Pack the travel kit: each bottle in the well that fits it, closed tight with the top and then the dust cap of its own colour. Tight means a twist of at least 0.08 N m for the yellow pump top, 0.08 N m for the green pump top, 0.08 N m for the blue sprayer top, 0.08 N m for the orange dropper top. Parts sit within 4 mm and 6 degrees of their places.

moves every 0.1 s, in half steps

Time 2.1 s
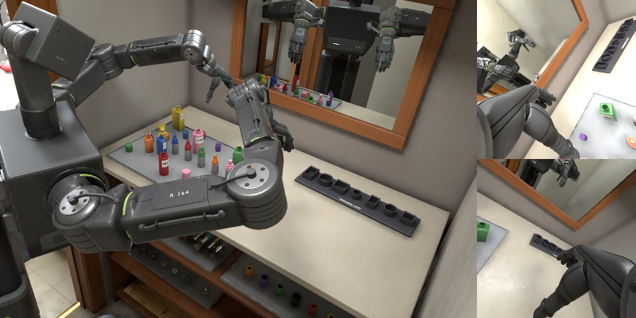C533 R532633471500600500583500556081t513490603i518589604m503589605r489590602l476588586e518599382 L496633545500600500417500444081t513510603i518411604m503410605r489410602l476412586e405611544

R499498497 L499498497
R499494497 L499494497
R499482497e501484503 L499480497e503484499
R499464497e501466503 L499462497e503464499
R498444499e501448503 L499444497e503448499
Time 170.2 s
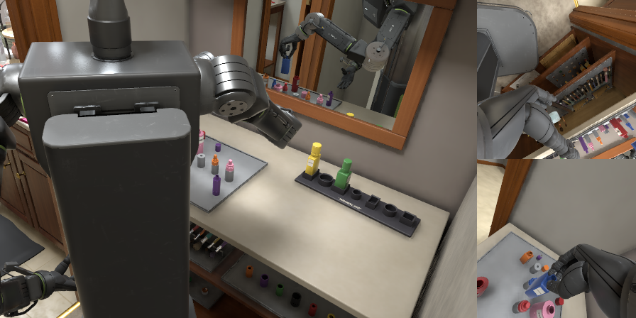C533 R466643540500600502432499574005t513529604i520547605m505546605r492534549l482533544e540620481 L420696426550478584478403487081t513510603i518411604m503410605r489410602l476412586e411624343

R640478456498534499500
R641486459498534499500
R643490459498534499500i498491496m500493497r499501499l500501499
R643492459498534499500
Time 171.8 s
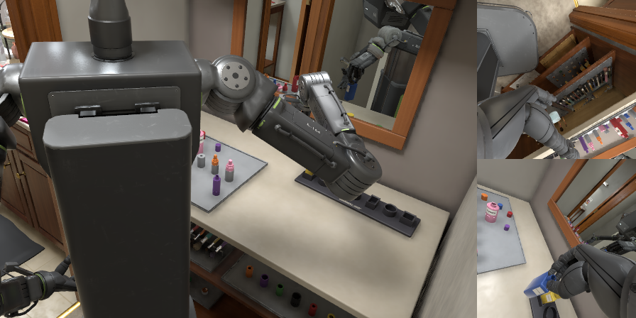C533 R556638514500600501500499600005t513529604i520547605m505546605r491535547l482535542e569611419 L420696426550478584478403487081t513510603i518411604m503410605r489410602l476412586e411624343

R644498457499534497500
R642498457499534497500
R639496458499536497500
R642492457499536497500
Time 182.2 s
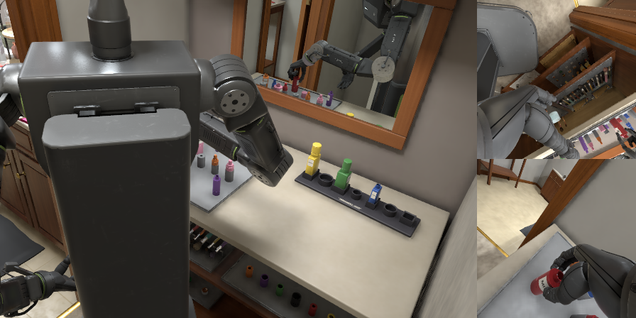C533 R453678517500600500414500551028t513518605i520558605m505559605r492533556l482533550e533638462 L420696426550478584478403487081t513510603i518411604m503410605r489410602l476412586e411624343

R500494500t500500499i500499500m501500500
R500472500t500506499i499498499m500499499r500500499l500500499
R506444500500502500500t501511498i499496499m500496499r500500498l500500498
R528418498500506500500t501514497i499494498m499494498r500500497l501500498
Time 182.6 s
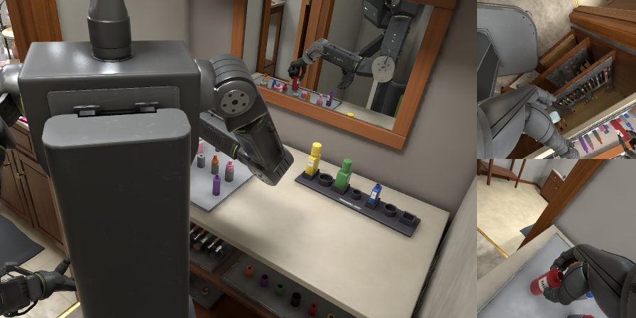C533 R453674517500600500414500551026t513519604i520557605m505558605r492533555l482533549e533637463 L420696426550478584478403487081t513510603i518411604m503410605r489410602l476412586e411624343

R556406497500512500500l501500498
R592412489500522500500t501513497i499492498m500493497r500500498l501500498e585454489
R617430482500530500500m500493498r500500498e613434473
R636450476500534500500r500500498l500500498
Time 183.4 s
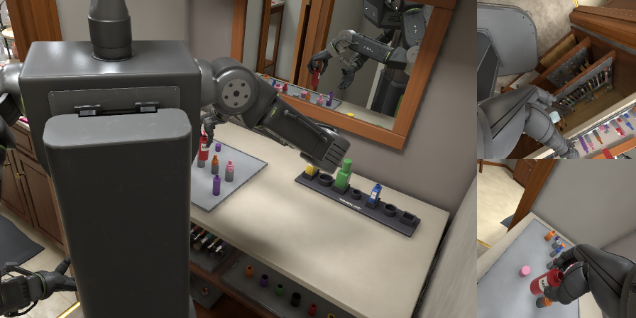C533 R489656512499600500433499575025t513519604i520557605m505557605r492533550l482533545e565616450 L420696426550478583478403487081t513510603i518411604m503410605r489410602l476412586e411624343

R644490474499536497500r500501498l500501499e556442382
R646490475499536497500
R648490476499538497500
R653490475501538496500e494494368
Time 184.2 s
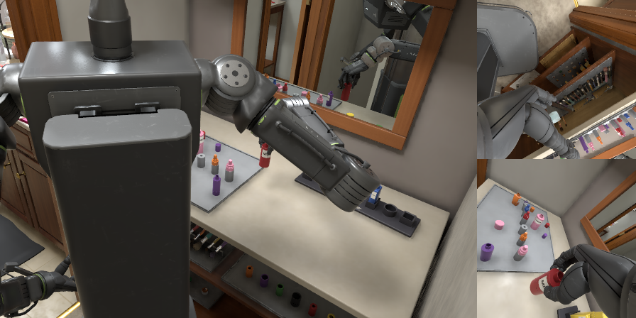C533 R537652504499600501468499595025t513519604i520557605m505557605r492534548l482534544e566613411 L420696426550478583478403487081t513510603i518411604m503410605r489410602l476412586e411624343

R651496474499538497500e456534448
R649492474499538497500
R649488472499538497500
R649486474499538497500
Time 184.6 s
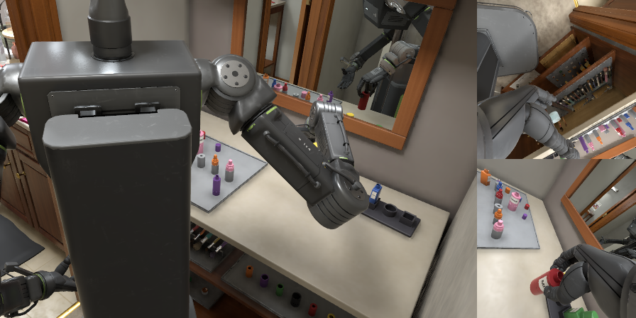C533 R561651500500600500488500599025t513519604i520557605m505557605r492534548l482534544e561616404 L420696426550478584478403487081t513510603i518411604m503410605r489410602l476412586e411624343

R649488474499538497500
R651492474501538498500
R653494475501538498500
R651494474501538498500
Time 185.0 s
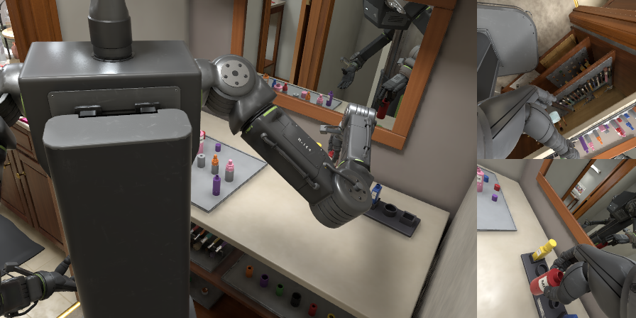C533 R586649496499600500509500600025t513519604i520557605m505557605r492534548l482534544e561615403 L420696426550478583478403487081t513510603i518411604m503410605r489410602l476412586e411624343

R647494473499538497500
R642492476499538497500
R641494478499538497500
R642510476499536497500
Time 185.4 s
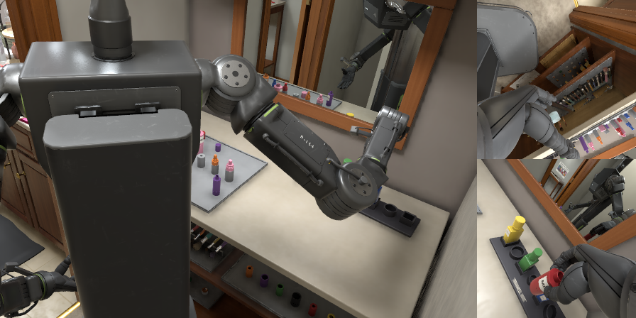C533 R609648492499600500529500596025t513519604i520557605m505557605r492534548l482534544e565612407 L420696426550478583478403487081t513510603i518411604m503410605r489410602l476412586e411624343

R641532473499534497500
R619564475
R589590478499514497500
R555602486
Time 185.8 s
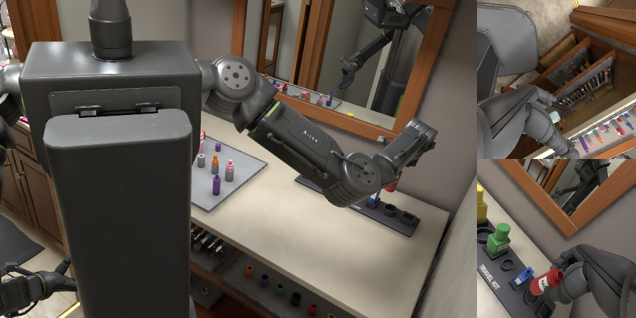C533 R628654488499600500542501591025t513519604i520557605m505557605r492534548l482534544e568612416 L420696426550478584478403487081t513510603i518411604m503410605r489410602l476412586e411624343

R527596494
R511568497
hold
Rt500513497r500501499l500501499
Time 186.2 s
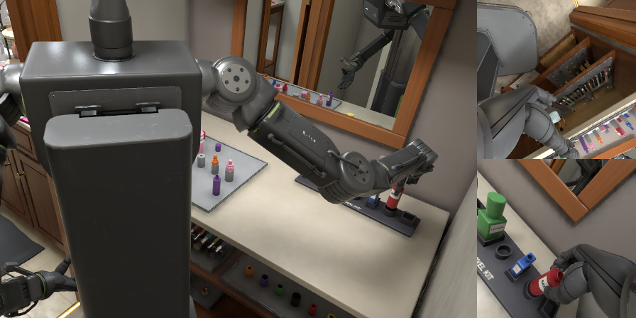C533 R633669487500600500543501590025t513519604i520557605m505557605r492534548l482534544e567615421 L420696426550478584478403487081t513510603i518411604m503410605r489410602l476412586e411624343

R498502499501500498500
hold
hold
Rr499501500
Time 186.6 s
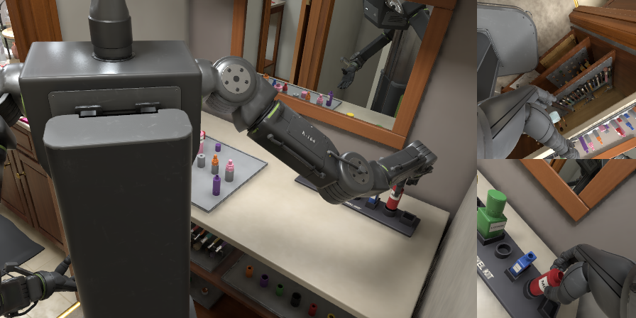C533 R634670487500600500543500590025t512519604i520557605m505557605r492535547l482535543e567615421 L420696426550478584478403487081t513510603i518411604m503410605r489410602l476412586e411624343

hold
hold
R495498503
hold
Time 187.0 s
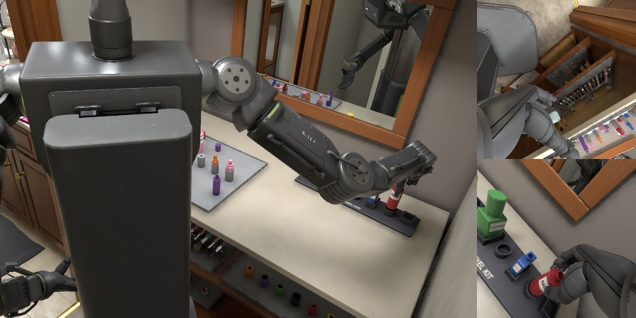C533 R634670487500600500543500590025t512519604i520557605m505557605r491536547l482535543e567615421 L420696426550478584478403487081t513510603i518411604m503410605r489410602l476412586e411624343

hold
hold
hold
R497498501501500498500
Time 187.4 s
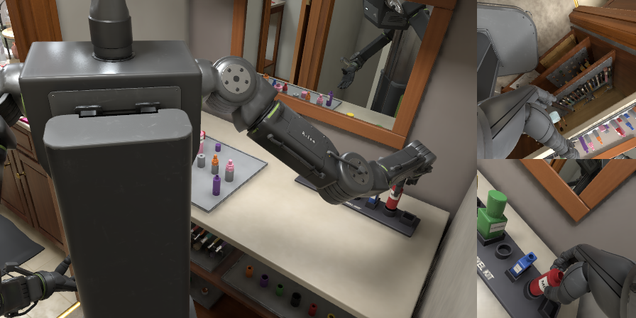C533 R633670487500600500543500590025t512519604i520557605m505557605r491536547l482535543e567615421 L420696426550478584478403487081t513510603i518411604m503410605r489410602l476412586e411624343

R497500501499500496500
R497504501500500494500
R497506501
R497508501
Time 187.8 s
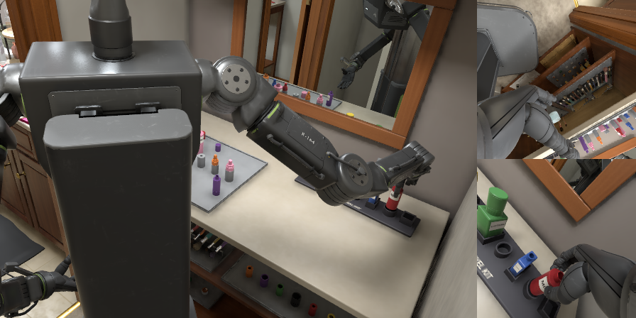C533 R633670487503600500543499590025t512519604i520557605m505557605r491536547l482535543e566616420 L420696426550478584478403487081t513510603i518411604m503410605r489410602l476412586e411624343

R497510501
R497512501
R497512503
R495512503
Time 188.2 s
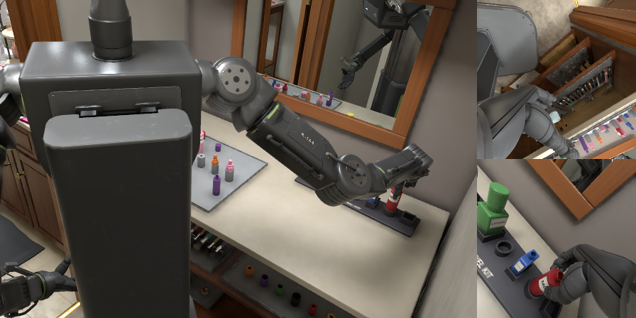C533 R633672487503600500543499590025t512519604i520557605m505557605r491536547l482535543e566617421 L420696426550478584478403487081t513510603i518411604m503410605r489410602l476412586e411624343

R496512501
R496512501
R497512501
R499512502
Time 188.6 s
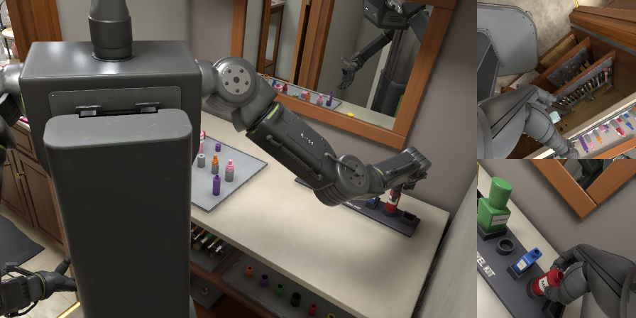C533 R633675487503600500543499590025t512519604i520557605m505557605r491536547l482535543e565618422 L420696426550478584478403487081t513510603i518411604m503410605r489410602l476412586e411624343

R499512502
R498510499
hold
hold
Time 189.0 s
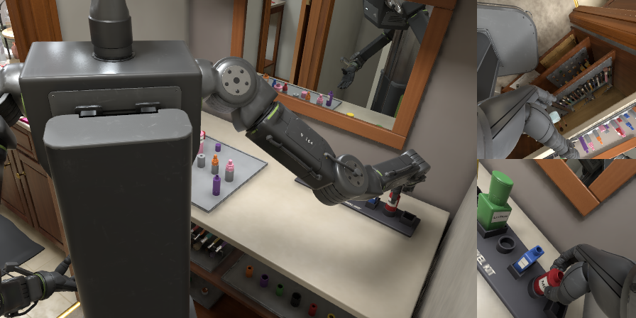C533 R633677487503600500543499590025t512519604i520556605m505557605r491536547l482535543e565618423 L420696426550478584478403487081t513510603i518411604m503410605r489410602l476412586e411624343

Rt502513497i499494499m501493497
hold
hold
R499498502t500507499i499497499m500496499
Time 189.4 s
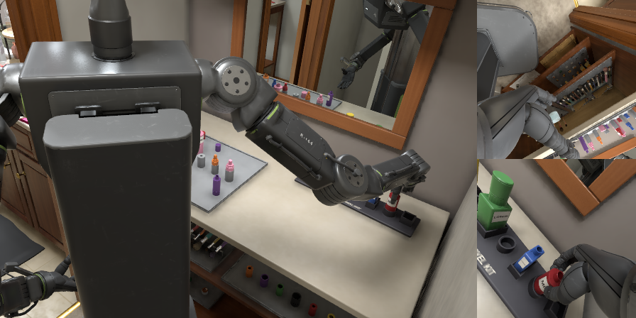C533 R633677487503600500543499590025t513519604i520557605m506557605r491536547l482535543e565618423 L420696426550478584478403487081t513510603i518411604m503410605r489410602l476412586e411624343

R499496502t499500500i500500499m499500500
R499492502t500499500i500501500m499501500
R497486501t500499500i500502500m500502500
R497466501t500498500i500502500m500502500
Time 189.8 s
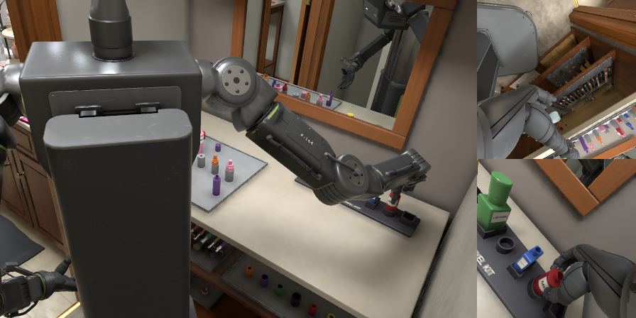C533 R633676487503600500543499590029t512517604i520558605m505559605r491536547l482535543e565618423 L420696426550478584478403487081t513510603i518411604m503410605r489410602l476412586e411624343

R491442501t500498500i500503500m500503500
R472416508500496500500t500495500i500507500m500506500r500500501l500499503e509474459
R446402519500490500500r500498505e507472450
R414410532500482500500l501498505
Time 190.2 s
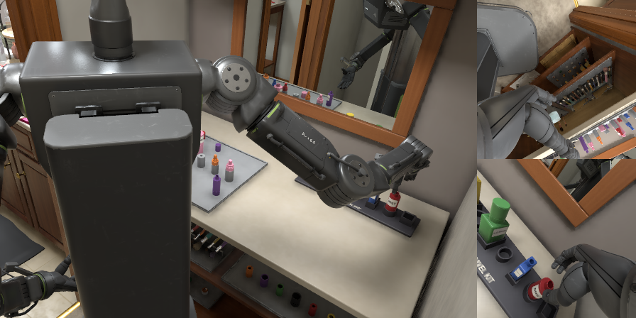C533 R630665488503600500542499591039t512513604i520565605m505564605r491535549l481534545e566615417 L420696426550478584478403487081t513510603i518411604m503410605r489410602l476412586e411624343

R389432540499474502500r500500502l500500503
R372458546499470502500t501500500r500500502l500500502
R363480547499468502500r500499502l500500501
R359492548499466502500r500499503
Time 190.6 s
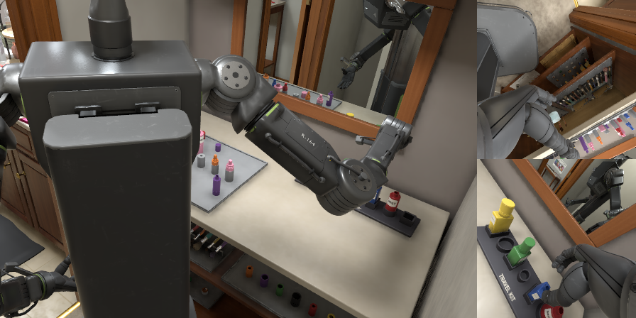C533 R612656495504600500528499596041t513512604i520566605m505565605r491534553l481533548e565614411 L420696426550478584478403487081t513510603i518411604m503410605r489410602l476412586e411624343

R358500550499466502500l501500501
R360502550499466504500
R362506551499466504500r500501501
R362506551499466502500l500500501
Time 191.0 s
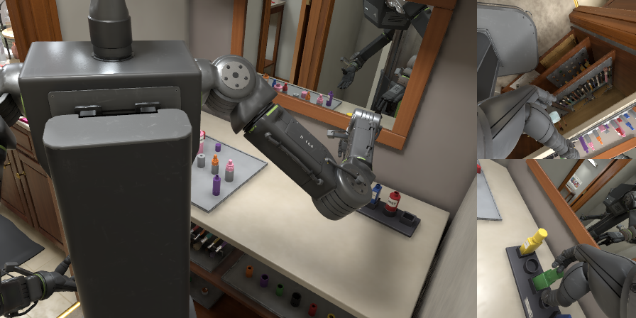C533 R592656502503600500512500599041t513513604i520566605m505566605r491533555l482533549e563616410 L420696426550478584478403487081t513510603i518411604m503410605r489410602l476412586e411624343

R360506550501466503500
R358504551501466503500l500499501
R357506549501468503500
R357506549499468502500
